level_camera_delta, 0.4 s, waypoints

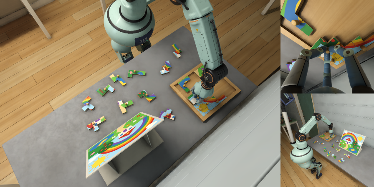R 295 884 385, -1 100 0, 77 0 -64, 8, tips 0 -11 146, 12 6 146, -9 5 146. Base. Camera 932, -2 91 42, 100 2 0

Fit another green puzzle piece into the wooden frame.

R500508500500499500492t500504498i495496497m507496496 B500500500
